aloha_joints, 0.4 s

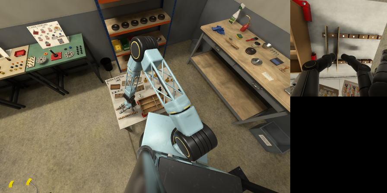R joints -40 69 20 114 -102 14 25, 318 458 77, -5 7 -100, -56 82 8, 14, tips 0 -20 176, 30 125 157, 0 18 178, -30 125 157. Torso joints 808. Base. Head 13 65. Camera -1 217 1138, 42 9 -90, 22 -98 0
[-0.692, 1.202, 0.349, 1.994, -1.782, 0.248, 0.433, 0.09, 0.000, -0.020, 0.176, 0.030, 0.125, 0.157, 0.000, 0.018, 0.178, -0.030, 0.125, 0.157, 0.808, 0.000, 0.000, 0.000, 0.222, 1.131]

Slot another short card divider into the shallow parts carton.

[-0.681, 1.258, 0.358, 1.957, -1.838, 0.266, 0.466, 0.09, 0.000, -0.020, 0.176, 0.030, 0.125, 0.157, 0.000, 0.017, 0.178, -0.030, 0.125, 0.157, 0.808, 0.000, 0.000, 0.000, 0.221, 1.130]
